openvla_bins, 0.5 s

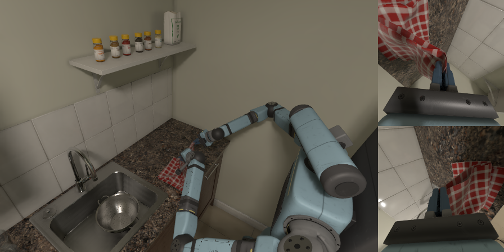R 49 99 1292, -70 30 65, 52 84 17, 3. L -39 181 1165, -49 9 87, -49 -85 -19, 3. Camera 1921, 6 -84 -54

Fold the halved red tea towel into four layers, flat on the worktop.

90 48 99 128 128 128 1 92 48 98 134 131 133 0
